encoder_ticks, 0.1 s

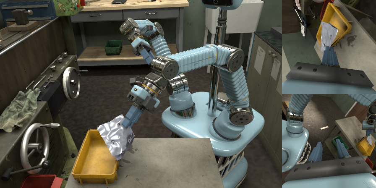R joints -66 -21 -38 102 17 72 83, 343 -108 948, 11 83 -55, 83 24 51, 46. L joints -49 29 -44 69 -6 44 87, 681 121 899, 74 -5 -67, -65 22 -73, 2. Torso joints 248. Camera 1044 634 1372, -55 -66 -50, -75 66 -5
1302,1810,1618,3211,2237,2867,2994,46,1488,2382,1552,2832,1984,2554,3040,2,248

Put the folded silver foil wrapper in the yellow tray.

1302,1811,1617,3210,2238,2868,2993,46,1627,2410,1675,2731,2084,2595,2858,0,248
